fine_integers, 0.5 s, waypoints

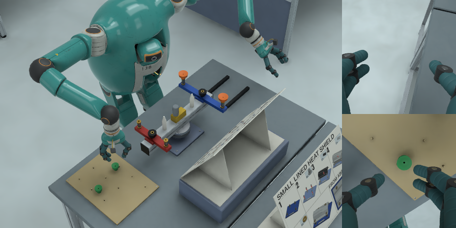R 416 -437 81, 0 -1 -100, -57 -82 1, 42, tips 0 -30 145, 12 29 147, -12 29 147. L 541 429 100, 70 26 -67, 35 -94 -1, 90, tips 0 54 146, 12 -53 147, -12 -53 146. Base. Camera 1457 -1041 1560, -52 45 -73, 68 74 -3
41589,-43661,8112,29934,-9326,30,4160,0,-2994,14540,1151,2897,14678,-1152,2855,14652,54083,42865,9967,-26962,-4728,-11992,8992,0,5425,14574,1151,-5283,14656,-1152,-5271,14642,0,0,0

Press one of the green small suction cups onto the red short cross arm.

41839,-44820,5932,29749,-9969,71,4163,0,-3011,14513,1151,2861,14713,-1152,2951,14665,54080,42877,9968,-26959,-4730,-11995,8999,0,5449,14571,1152,-5319,14653,-1152,-5254,14699,-4,-12,1
